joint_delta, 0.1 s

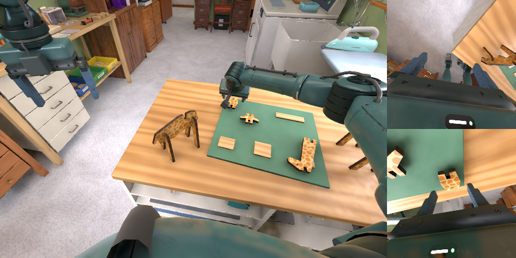R joints 78 38 -91 66 51 -64 -107, 667 -350 891, 48 -31 -82, 55 84 0, 72. L joints 101 35 -85 84 -82 103 -130, 513 181 1096, 0 0 -100, 0 -100 0, 110. Torso joints 405. Base. Camera 107 -21 1335, 68 -18 -72, -25 -97 0

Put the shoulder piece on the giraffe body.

R486492498486492514506500 B500500500
